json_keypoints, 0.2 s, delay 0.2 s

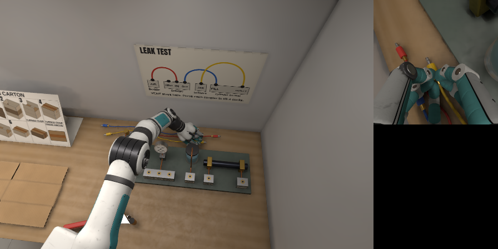R 762 -57 33, 15 -60 -79, -22 75 -62, 10, tips 0 -12 144, 9 -4 143, 10 9 144, -10 9 145, -9 -4 143. Base. Camera 235 -199 1069, 49 19 -85, 37 -93 0
{"arm": {"points": [743.6, 14.8, 127.4, 765.1, -68.4, 42.3, 758.4, -45.7, 23.8], "thumb": [0.0, -12.3, 143.7], "index": [9.4, -3.6, 142.9], "middle": [9.9, 9.1, 144.4], "ring": [-9.9, 8.9, 144.8], "little": [-9.5, -3.7, 142.7]}, "base": [0.0, 0.0, 0.000]}

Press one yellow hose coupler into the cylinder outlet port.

{"arm": {"points": [744.5, 15.1, 147.4, 764.8, -64.3, 59.2, 760.3, -49.2, 46.9], "thumb": [0.0, -9.7, 142.3], "index": [5.2, -2.0, 140.5], "middle": [3.3, 4.0, 139.8], "ring": [-2.8, 3.3, 140.3], "little": [-5.9, -2.1, 140.2]}}
